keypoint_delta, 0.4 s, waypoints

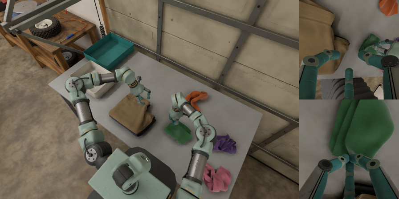R 172 1064 531, 2 99 -12, -78 -6 -62, 1, tips 0 -7 148, 7 4 147, -8 6 149. L -39 934 630, 41 91 -12, 87 -35 34, 42, tips 0 29 146, 25 -15 147, -25 -15 147. Base. Camera 1959, 0 83 56, 100 0 0

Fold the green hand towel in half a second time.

R505479477497499512505501517t500513494i488493493m516489491 L500500500504499502496502499t500501500i500500500m500501500 B500500500
